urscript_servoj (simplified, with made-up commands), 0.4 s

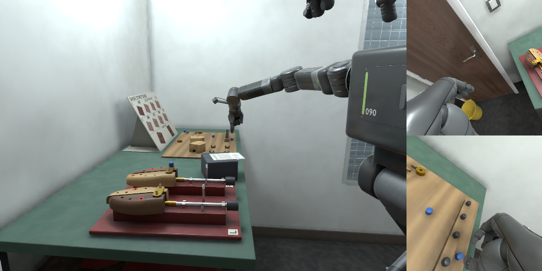R joints 66 91 -86 53 65 -65 86, 219 -858 67, 0 0 -100, -37 -93 0, 12, tips 15 28 124, 15 66 126, 6 43 74, -10 40 66, -21 39 59. L joints 135 56 -80 116 98 -105 66, 357 223 445, 0 0 -100, -100 -10 0, 96, tips 15 12 123, 21 -106 124, 4 -106 125, -13 -107 122, -28 -104 102. Torso joints 295. Base. Camera 604 560 361, -15 -96 -22, -99 15 0
right: servoj([1.1560, 1.5865, -1.5078, 0.9200, 1.1419, -1.1336, 1.4983])
right: rq_move(222)
right: set_thumb([0.015, 0.028, 0.124])
right: set_index([0.015, 0.066, 0.126])
right: set_middle([0.006, 0.043, 0.074])
right: set_ring([-0.010, 0.040, 0.066])
right: set_little([-0.021, 0.039, 0.059])
left: servoj([2.3570, 0.9702, -1.3959, 2.0313, 1.7159, -1.8276, 1.1595])
left: rq_move(0)
left: set_thumb([0.015, 0.012, 0.123])
left: set_index([0.021, -0.106, 0.124])
left: set_middle([0.004, -0.106, 0.125])
left: set_ring([-0.013, -0.107, 0.122])
left: set_little([-0.028, -0.104, 0.102])
set_torso([0.295])
set_base([0.000, 0.000, 0.0000])

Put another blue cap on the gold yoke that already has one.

right: servoj([1.1576, 1.5852, -1.5054, 0.9271, 1.1336, -1.1396, 1.5072])
right: set_thumb([0.015, 0.027, 0.124])
right: set_little([-0.021, 0.040, 0.059])
left: servoj([2.3571, 0.9693, -1.3960, 2.0311, 1.7159, -1.8278, 1.1603])
